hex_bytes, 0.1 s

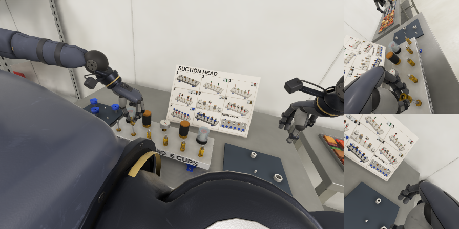R 384 282 371, 0 100 0, 33 0 95, 52, tips 15 13 124, 24 80 126, 6 80 126, -10 40 66, -21 39 60. L -123 349 484, 0 100 0, -100 0 -2, 8, tips 15 -34 124, 24 -56 126, 6 -58 125, -10 -43 56, -22 -41 51. Base. Camera 489, 5 55 83, 100 -8 0

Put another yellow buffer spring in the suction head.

80080080080080080075F8008008008008008008008008008008008008008008007FF80280882481B7F2FFF800800800800800800800800800800800800800800800800800800
